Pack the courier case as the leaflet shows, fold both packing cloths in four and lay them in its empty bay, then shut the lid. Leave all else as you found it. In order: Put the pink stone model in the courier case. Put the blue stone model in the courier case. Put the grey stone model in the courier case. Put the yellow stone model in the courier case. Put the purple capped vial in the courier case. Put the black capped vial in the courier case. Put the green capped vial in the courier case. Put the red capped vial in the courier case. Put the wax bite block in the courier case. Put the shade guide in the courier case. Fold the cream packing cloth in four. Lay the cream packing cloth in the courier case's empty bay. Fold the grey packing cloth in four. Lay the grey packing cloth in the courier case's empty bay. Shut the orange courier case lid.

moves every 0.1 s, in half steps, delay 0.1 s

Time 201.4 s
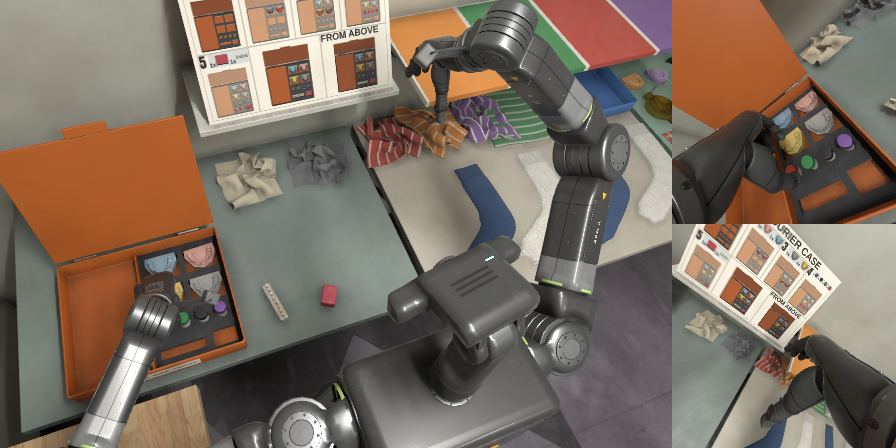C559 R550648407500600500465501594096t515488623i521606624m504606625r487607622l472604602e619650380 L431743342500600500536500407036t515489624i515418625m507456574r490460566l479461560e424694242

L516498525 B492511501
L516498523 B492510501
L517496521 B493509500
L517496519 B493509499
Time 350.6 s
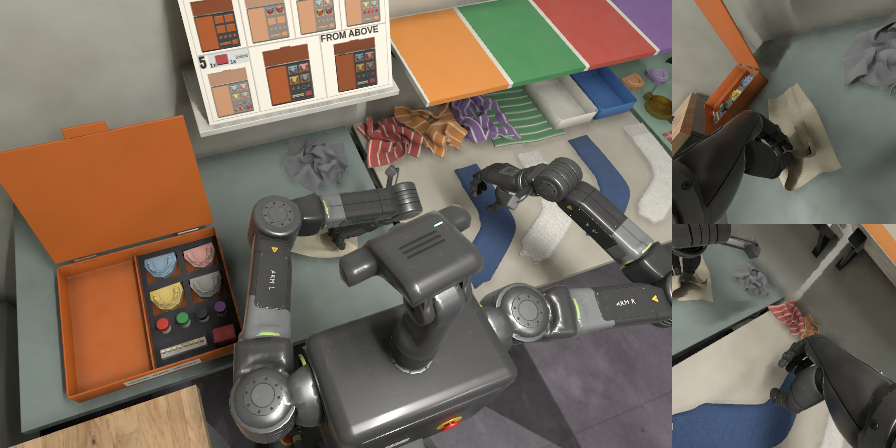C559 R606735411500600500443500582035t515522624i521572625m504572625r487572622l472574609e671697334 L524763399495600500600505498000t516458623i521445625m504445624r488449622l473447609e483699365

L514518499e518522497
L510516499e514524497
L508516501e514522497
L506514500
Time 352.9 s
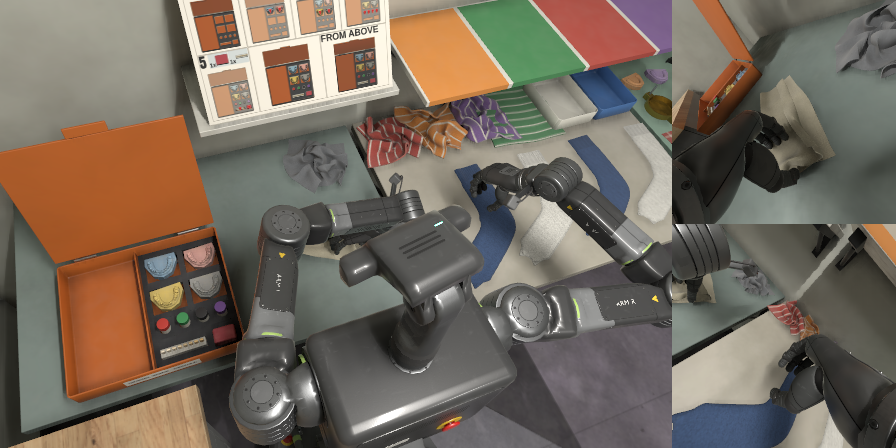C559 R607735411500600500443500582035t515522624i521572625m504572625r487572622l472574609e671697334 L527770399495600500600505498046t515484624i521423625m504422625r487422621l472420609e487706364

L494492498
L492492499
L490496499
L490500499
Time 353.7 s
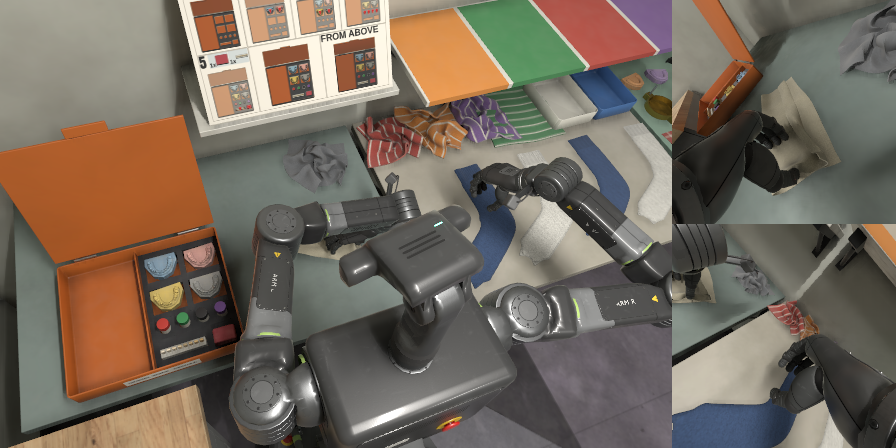C559 R606735411500600500443500582035t515522624i521572625m504572625r487572622l472574609e671697334 L525770399495600500600505498046t515484624i521423625m504422625r487422621l472420609e484706364

L500508498e504514496
L500506498e502516496
L498506498
hold
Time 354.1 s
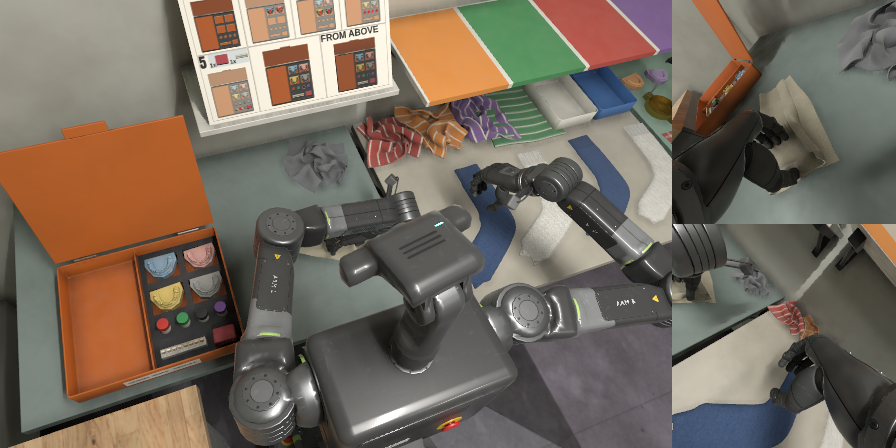C559 R607735411500600500443500582035t515522624i521572625m504572625r487572622l472574609e671697334 L525771399496600500600504498046t515484624i521423625m504422625r487422621l472420609e484708364

L498506500t499500501
hold
hold
hold
Lt500497500i500502500m500503500r500503500l500502500
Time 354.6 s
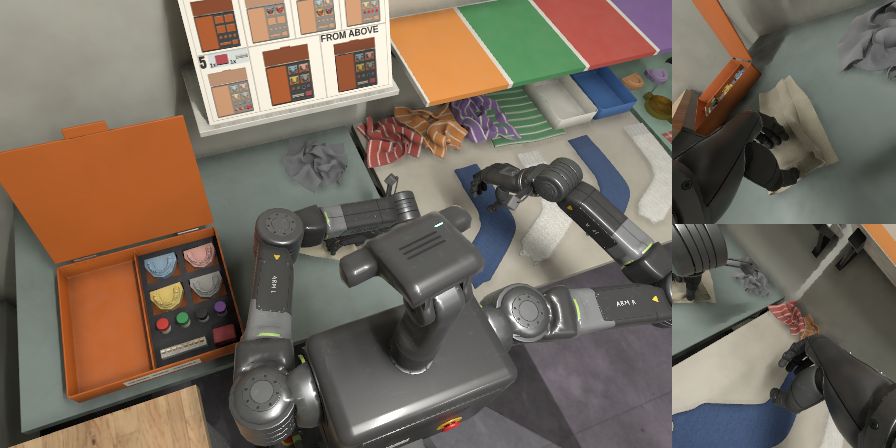C559 R607735411500600500443500582035t515522624i521572625m504572625r487572622l472574609e671697334 L525771399496600500600504498045t515483625i521423625m504422625r487422621l472420609e484708364

Lt500495500i500505500m500505500r500505500l500504500
Lm500505500l500504500
Li500505500m500505500r500505500l500504500
Lt500495500i500504500m500504500r500504500l500504500
Ll500504500
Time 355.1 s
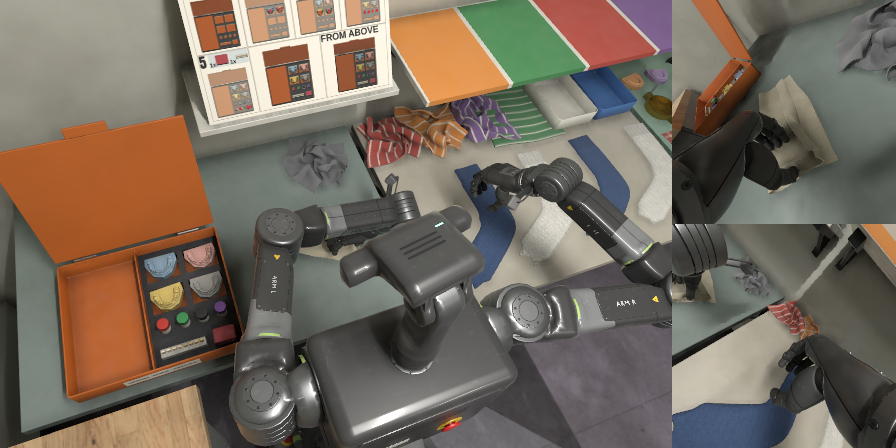C559 R607735411500600500443500582035t515522624i521572625m504572625r487572622l472574609e671697334 L525771399496600500600504498038t515481625i521428625m504428625r487427621l472424609e484708364

Lt501498500i500499500m500501500r500502500
Lt501492498i500503499m500502499r500506500l500507500
Lt502485497i500507499m500504499
Lt502481495i499510498m500506498
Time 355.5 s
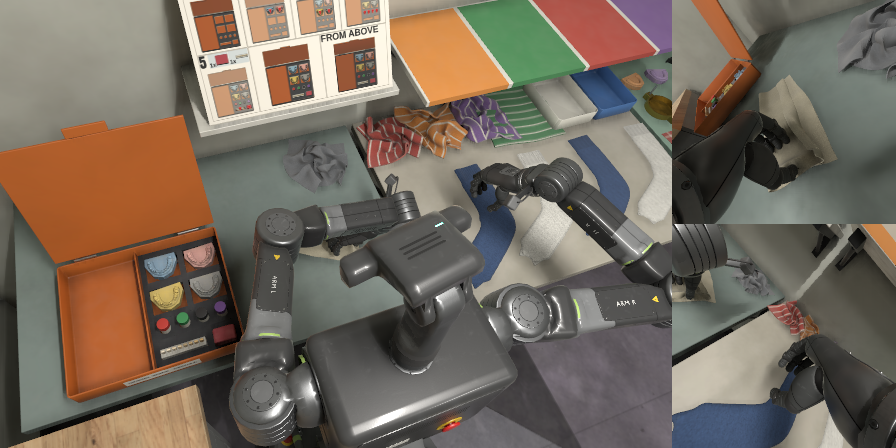C559 R607735411500600500443500582035t515522624i521572625m504572625r487572622l472574609e671697334 L525771399496600500600504498030t515477624i521431625m504431625r487433621l472431609e484708364

Lr500502500
Lt501490498i500506499m500504500r500503500l500503500
Li500505499m500503500r500503500
Lm500503500r500504500l500504500
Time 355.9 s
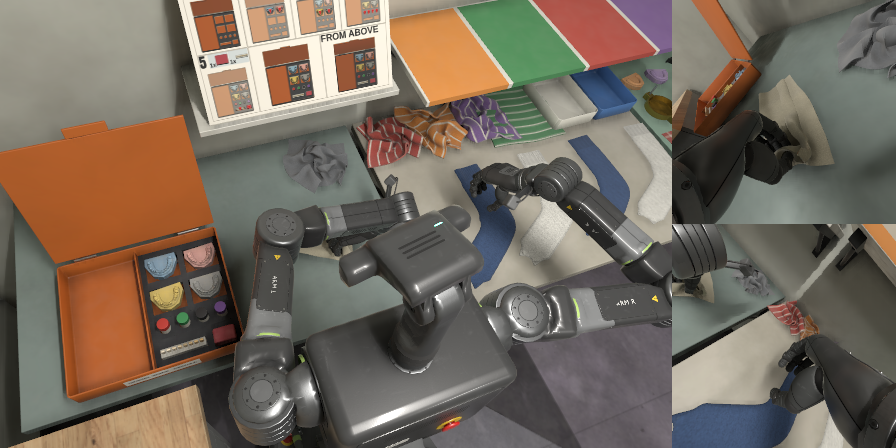C559 R606735411500600500443500582035t515522624i521572625m504572625r487572622l472574609e671697334 L525772399495600500600505498006t517459620i521440623m504437624r487437621l472435609e484708364

Lt500496499i500505499m500504499r500504500l501504500
Lm500504500r500504500
Lt500496499l500503500
Lt500495499i500505499r500502500
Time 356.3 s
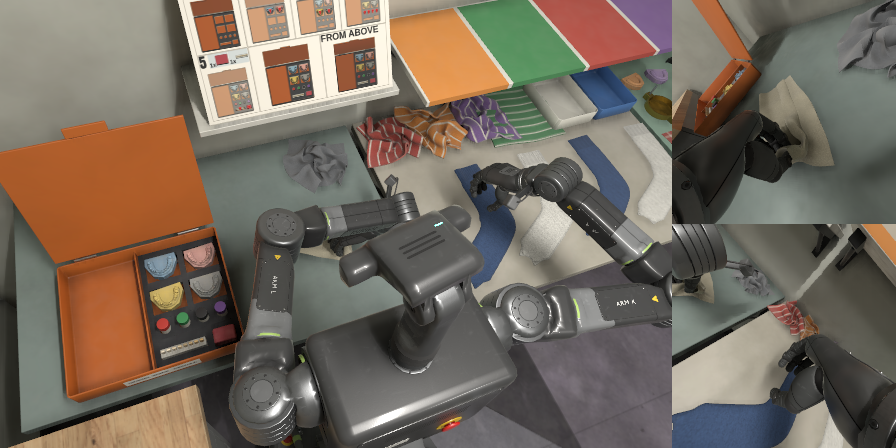C559 R606735411500600500443500582035t515522624i521572625m504572625r487572622l472574609e671697334 L525772399495600500600505498001t517458620i521442623m504441623r487442621l473439609e485708364

Lm500503500r500502500l500502500
Lt500494499i500506499r500502500l500502500
Lt500493498i499507499m500503500r500502500l500502500
Li499507498m501504499r500502500l500502500
Lt500492497i499508498r500503500l500503500
Lt500491497m500504499
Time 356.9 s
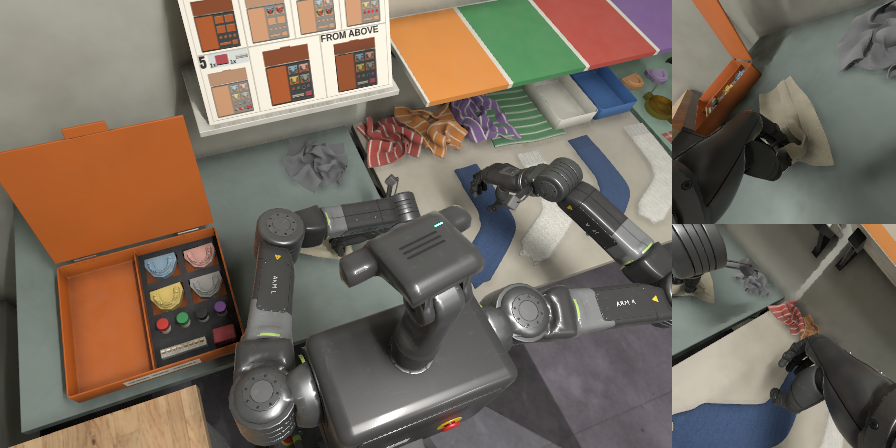C559 R607735411500600500443500582035t515522624i521572625m504572625r487572622l472574609e671697334 L525772399495600500600505498000t516458621i520443624m504444624r487445621l472443609e485708364

hold
Li500509497
Lt501490496m500504499r500501500l500501500
hold
Lr500501500
Li500510497r500501500
Ll501501500
Lt500489496
Lr500501500
Lm501504499
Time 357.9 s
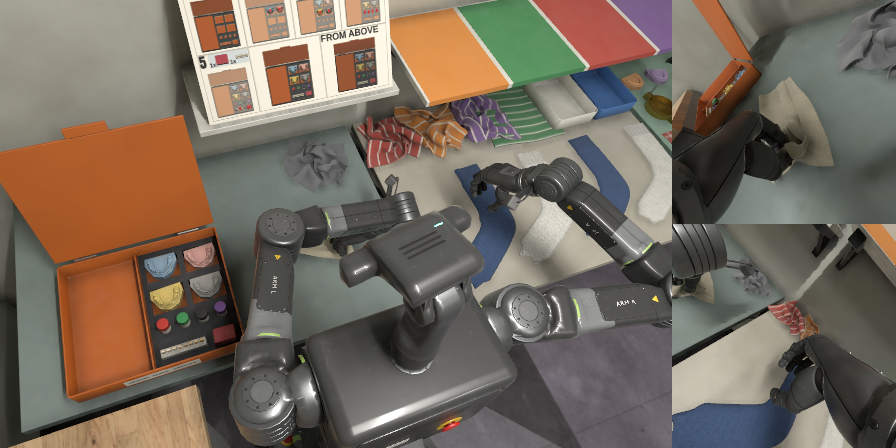C559 R607735411500600500443500582035t515522624i521572625m504572625r487572622l472574609e671697334 L525772399495600500600505498000t517459622i521443625m504446624r487449622l473447609e485708364

L498502498l500501500
L498500500t500488496
L498498500i499510496m500504498
L498496500r500501500
L498492500i499511496
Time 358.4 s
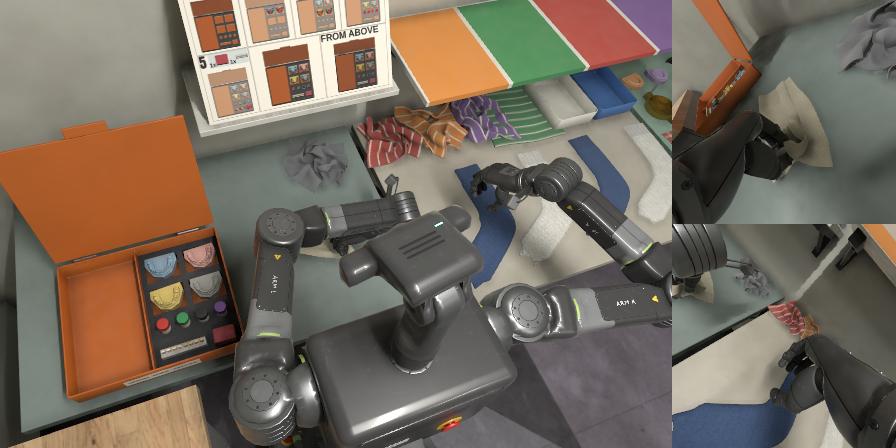C559 R607735411500600500443500582035t515522624i521572625m504572625r487572622l472574609e671697334 L525771399495600500600505498000t517458622i522443625m504446625r487449622l473448609e485708364

L496490500t500488495
L494488498l500501500e498484502
L492484497e494480502
L492480499e496480502
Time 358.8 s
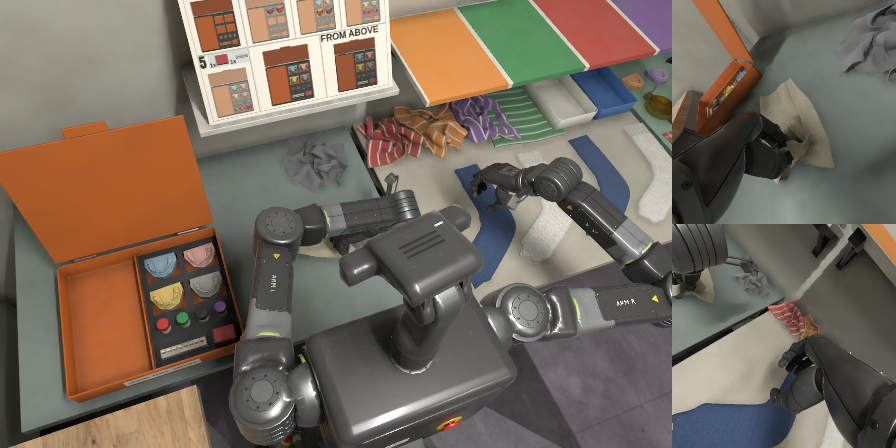C559 R607735411500600500443500582035t515522624i521572625m504572625r487572622l472574609e671697334 L524770399495600500600505498000t517458622i522443625m504447624r487450622l473448609e484707364

L490480499e494482502
L490482499e494482502
L490482499e496482502
L492480499e496482502
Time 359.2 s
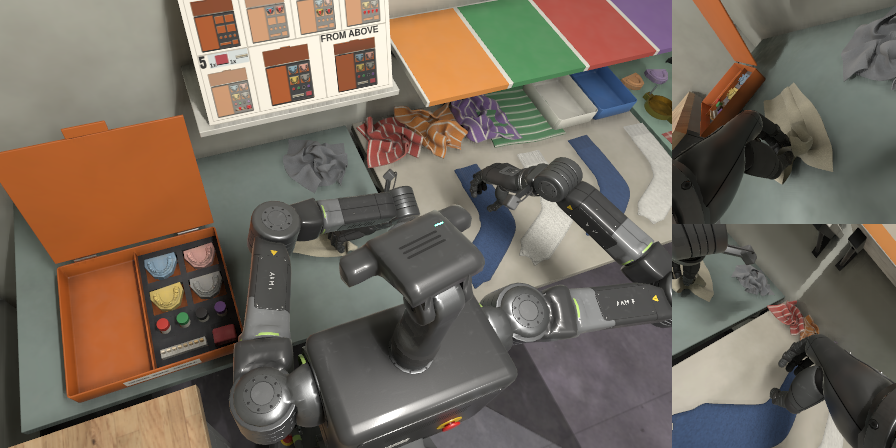C559 R607735411500600500443500582035t515522624i521572625m504572625r487572622l472574609e671697334 L523766399495600500600505498000t517458622i522443625m504447624r487450622l473449609e482703365

L494480500e498484502
L496484500
hold
hold
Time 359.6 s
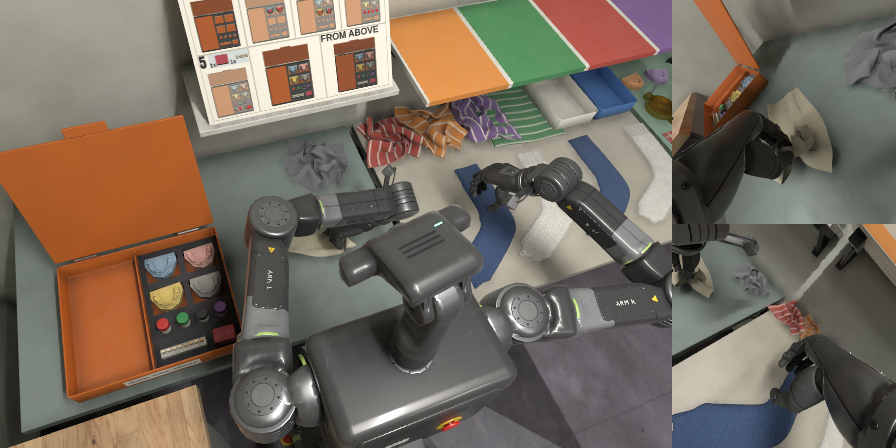C559 R606735411500600500443500582035t515522624i521572625m504572625r487572622l472574609e671697334 L522762399495600500600505498000t517458622i522443625m504447624r487450622l473449609e481699365

hold
hold
L484482499500504500500
L470464500500506498500e474468500
L462454499500506498500e464458498
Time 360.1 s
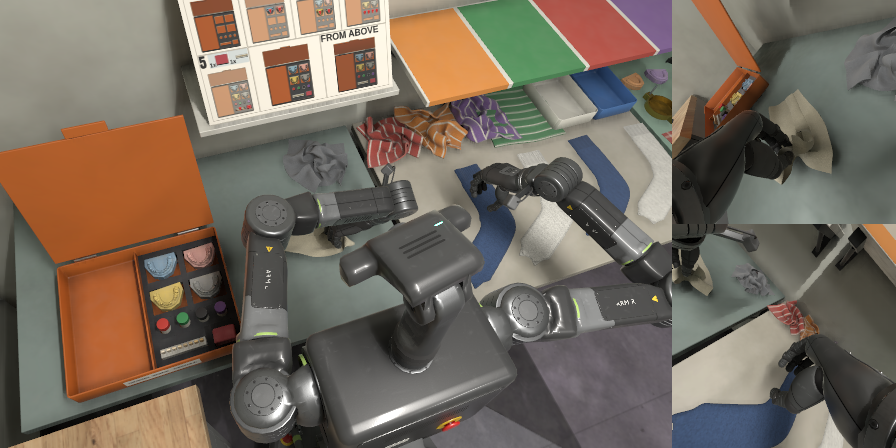C559 R607735411500600500443500582035t515522624i521572625m504572625r487572622l472574609e671697334 L520760399495600500600505496000t517458622i522443625m504447624r487450621l473449609e480698365

L462456497500506500500e466462496
L464456498500506500500e464462494
L464456498498506500500e468464494
L464456500498504500500e468468492
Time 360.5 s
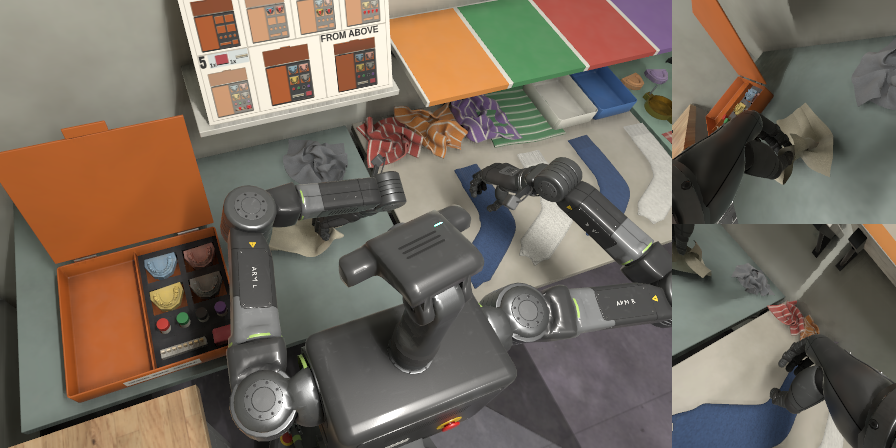C559 R606735411500600500443500582035t515522624i521572625m504572625r487572622l472574609e671697334 L512751399496600500600504492000t517458622i522443625m504447624r487450621l473449609e471690364

L462454501500504500500e469466490
L464456500500506500500e469454486
L466456496500508500500e475444484
L466454494500512500500e475428478
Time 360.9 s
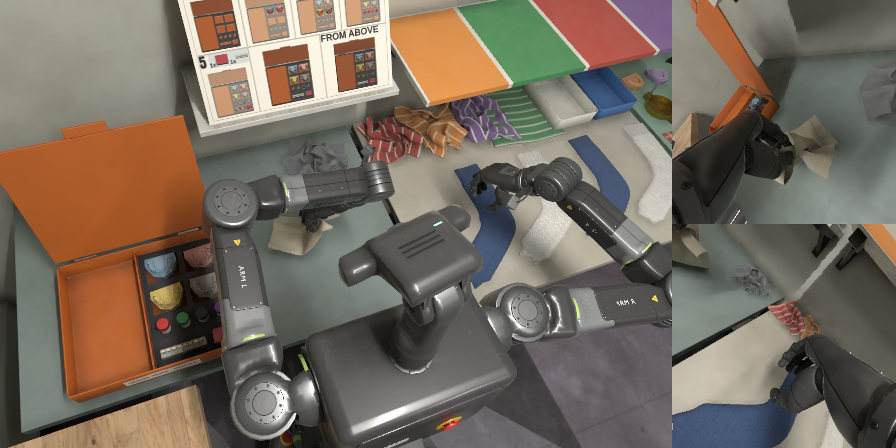C559 R606735411500600500443500582035t515522624i521572625m504572625r487572622l472574609e671697334 L505741399496600500599504488000t517458622i522443625m504447624r487450621l473449609e464682362

L467454488500518500500e472420470
L465452484500520500500e472414462
L463450484500522500500e475418458
R498500498 L465452484498522500500e467442460
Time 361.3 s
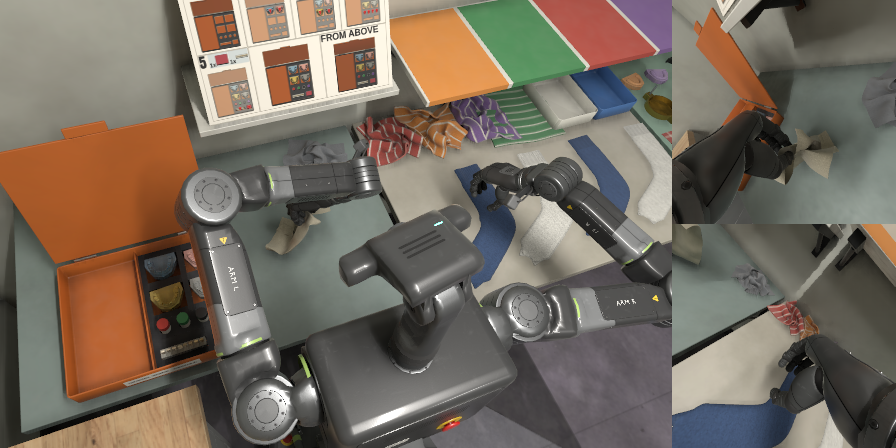C559 R607735411500600500443500582035t515522624i521572625m504572625r487572622l472574609e671697333 L498732397496600501597504475000t517458622i522443625m504447624r487450621l473449609e458665355

L467448486498520500500e462458461
L467452484500520500500
L465452484500522500500e463458453
L465452478500524500500e464452445
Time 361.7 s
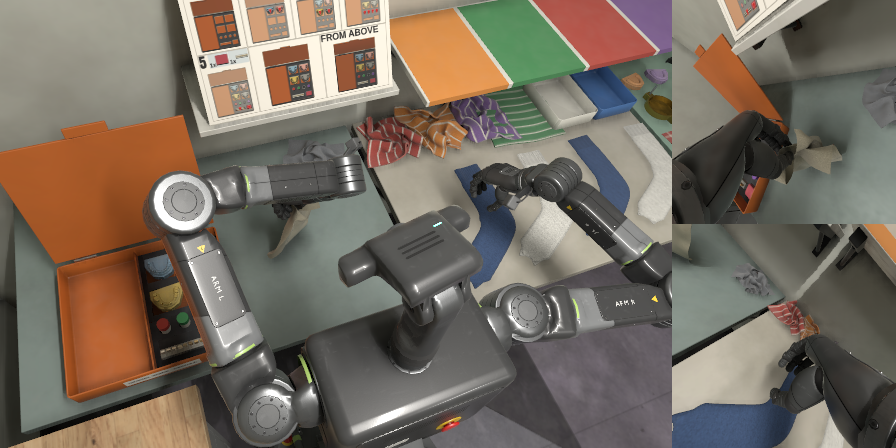C559 R606735411500600500443500582035t515522624i521572625m504572625r487572622l472574609e671697334 L491722394496600501592504460000t517458622i522443625m504447624r487450621l473449609e450655347

L468454472500526500500e460464445
L470458468500532500500e450480445
L468460468500534500500e444488440
L468460466500534500500e442494436
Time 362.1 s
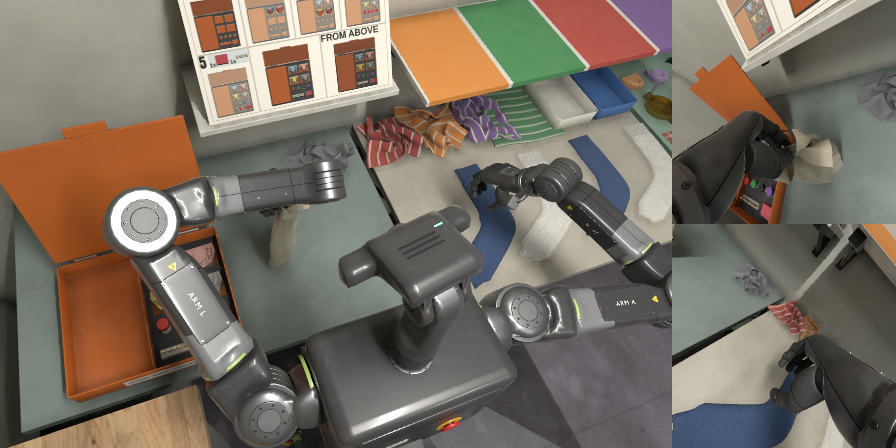C559 R607735411500600500443500582035t515522624i521572625m504572625r487572622l472574609e671697333 L485712388497600502581504441000t517458622i522443626m504447624r487450621l473449609e440648335

L468460464498536500500e442498432
L468458464498536500500
L468462466500532500500
L479476479500520498500
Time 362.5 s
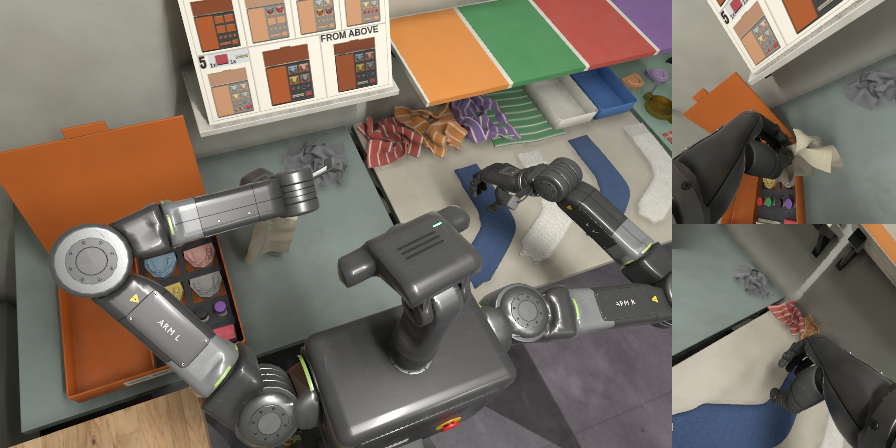C559 R606735411500600500443500582035t515522624i521572625m504572625r487572622l472574609e671697333 L478704380497600502563503422000t517458622i522443626m504447624r487450621l473449609e428647320

hold
hold
hold
hold
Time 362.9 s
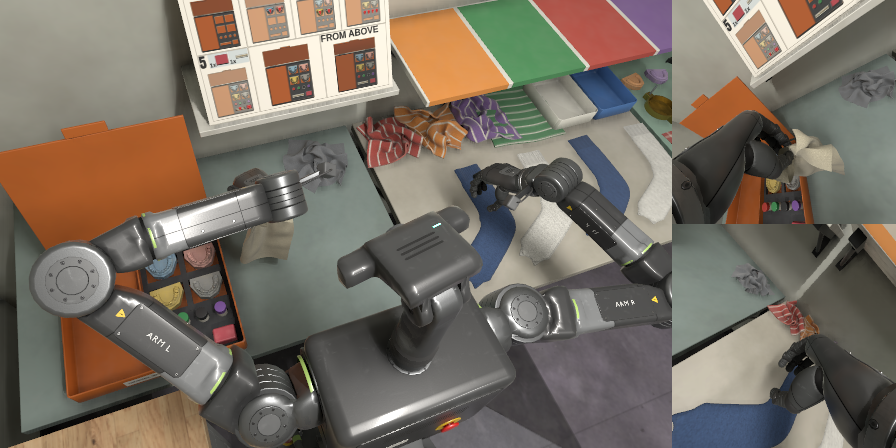C559 R607735411500600500443500582035t515522624i521572625m504572625r487572622l472574609e671697333 L477702378498600502558503419000t517458622i522443626m504447624r487450621l473449609e424649315

hold
L496500500
L494500500
hold
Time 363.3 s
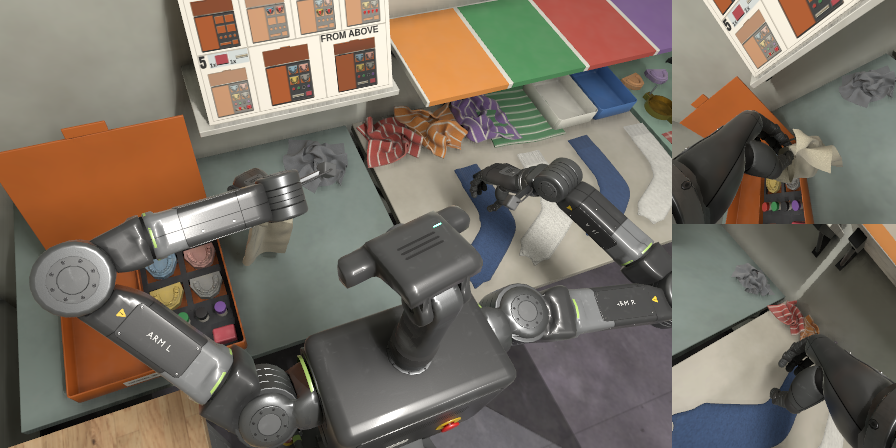C559 R606735411500600500443500582035t515522624i521572625m504572625r487572622l472574609e671697333 L477702378498600502559503419000t517458622i522443626m504447624r487450621l473449609e424649315

hold
L498500500
hold
hold
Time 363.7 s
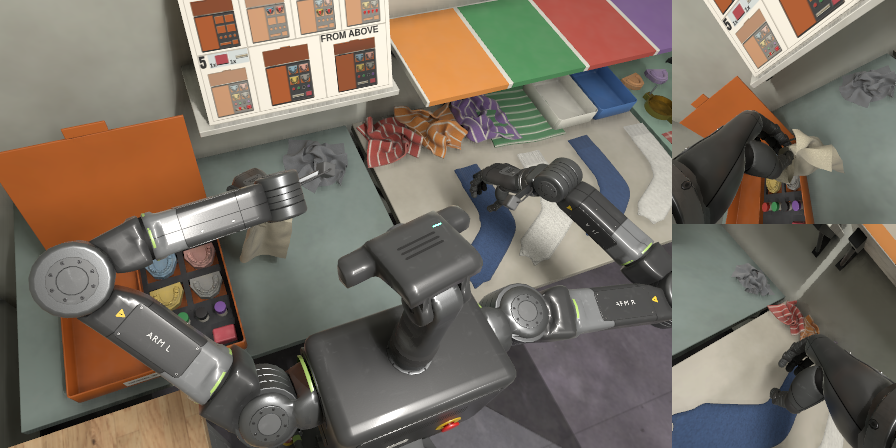C559 R607735411500600500443500582035t515522624i521572625m504572625r487572622l472574609e671697333 L476702379498600502559503419000t517458622i522443626m504447624r487450621l473449609e424649315

hold
hold
hold
hold
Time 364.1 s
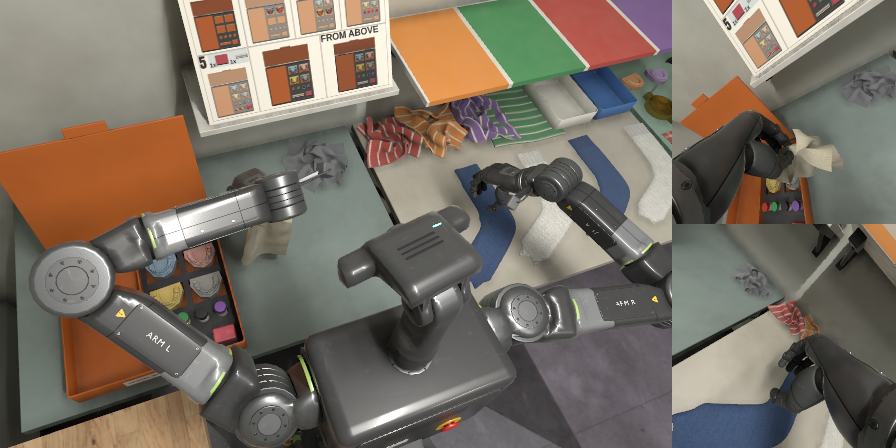C559 R607735411500600500443500582035t515522624i521572625m504572625r487572622l472574609e671697333 L476702379498600502559503419000t517458622i522443626m504447624r487450621l473449609e424649315

hold
hold
hold
hold
hold
